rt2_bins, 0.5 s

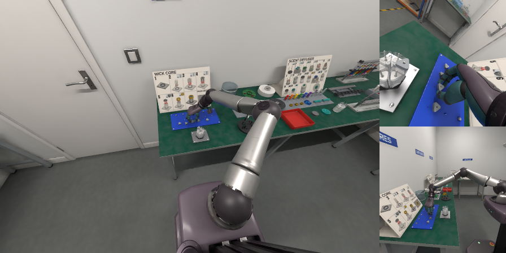R 615 28 816, 0 0 -100, 4 100 0, 16, tips 15 31 124, 24 62 126, 6 61 125, -10 41 61, -21 40 55. Base. Head -9 52. Camera 18 141 1517, 61 -9 -79, -15 -99 0

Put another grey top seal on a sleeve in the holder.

0 94 126 176 127 130 140 219 128 127 128 128 128 128 128 128 128 128 128 130 128 128 129 128 128 128 128 128
